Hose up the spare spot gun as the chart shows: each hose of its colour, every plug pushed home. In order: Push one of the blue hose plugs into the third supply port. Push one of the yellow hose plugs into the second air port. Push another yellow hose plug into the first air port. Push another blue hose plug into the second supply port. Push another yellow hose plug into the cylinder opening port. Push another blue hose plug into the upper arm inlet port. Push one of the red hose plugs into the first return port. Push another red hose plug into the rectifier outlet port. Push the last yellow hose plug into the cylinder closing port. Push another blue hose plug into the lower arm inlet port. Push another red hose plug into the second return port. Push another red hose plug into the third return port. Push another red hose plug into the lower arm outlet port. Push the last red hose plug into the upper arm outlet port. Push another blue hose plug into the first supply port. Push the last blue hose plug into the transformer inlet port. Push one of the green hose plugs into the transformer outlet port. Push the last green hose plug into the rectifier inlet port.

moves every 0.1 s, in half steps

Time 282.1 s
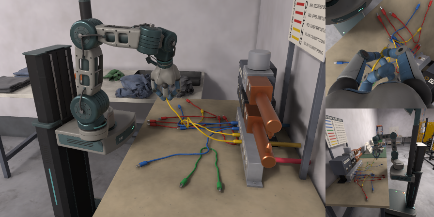C522 R503594520505593537599500487003t500490658i524500658m500512656r523500598e436528495

R552470544516566497500
R557470546515566495500
R560470547514568491500
R560468547515568489500
R560466547512566488500
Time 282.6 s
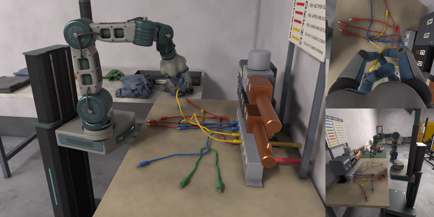C522 R519587532534587537573501432003t500490658i524500657m500512656r523500598e429528498

R563468546511566486500
R565470540509566482500
R567470531507566481500
R570472518506566480500e551498485
R573476510505566478500
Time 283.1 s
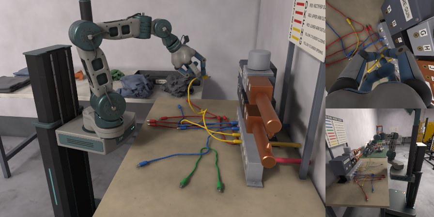C522 R538580539561578515521501402003t500490658i523500657m500512656r523500598e433529495

R572480504501562478500
R575482505499554478500
R570492503497540484500
R563498497497526488500
R557504495
